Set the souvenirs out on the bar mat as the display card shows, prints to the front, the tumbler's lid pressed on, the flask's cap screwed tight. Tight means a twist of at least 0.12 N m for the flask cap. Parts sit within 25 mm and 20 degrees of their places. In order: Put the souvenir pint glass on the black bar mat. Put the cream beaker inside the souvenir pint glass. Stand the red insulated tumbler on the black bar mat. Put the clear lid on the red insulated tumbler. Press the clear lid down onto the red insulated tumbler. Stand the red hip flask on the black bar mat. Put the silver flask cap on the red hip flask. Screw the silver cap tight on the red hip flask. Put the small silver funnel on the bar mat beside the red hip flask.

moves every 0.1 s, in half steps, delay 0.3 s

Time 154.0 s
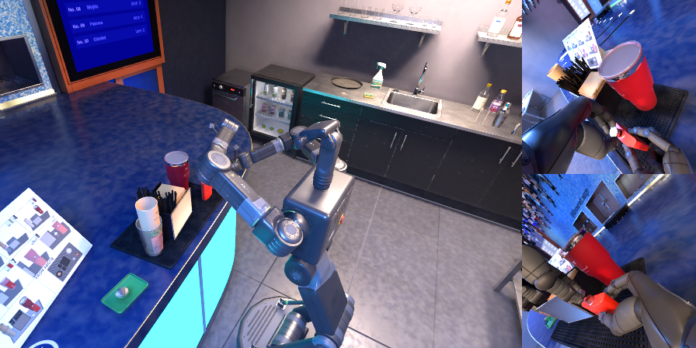C536 R453718523469520407407512534015t516530624i526559625m511561625r490543555l478542551e562685583 L454701519500600500573500568012t515468624i524439625m507443626r490459560l479460555e469650457

Rt509540480m497479489 L497506497
L499504496
hold
hold
hold
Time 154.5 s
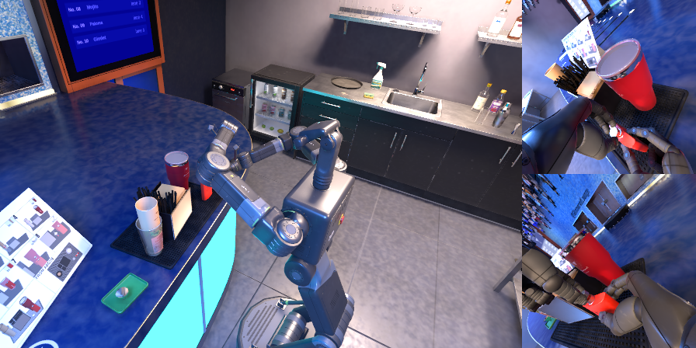C536 R453717523469520407407512534015t516531624i526560625m507562625r490543555l478542551e562685583 L453703519500600500573500568012t515468624i524439625m507443626r490459560l479460555e469651457

L500500498
L498502498
L500506498
L500506498
L502504498
L502502498
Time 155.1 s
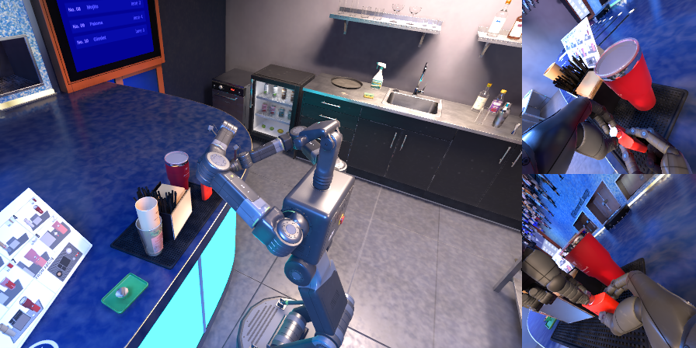C536 R453717523469520407407511534015t516531624i526560625m507562625r490543555l478542551e562685583 L453704519500600500573500568012t515468624i524439625m507443626r490459560l479460555e469651457

L502502498
Lt500495499
L502502498
Lr500500501
Lm500503498
Lt500494499
Lr500499500
hold
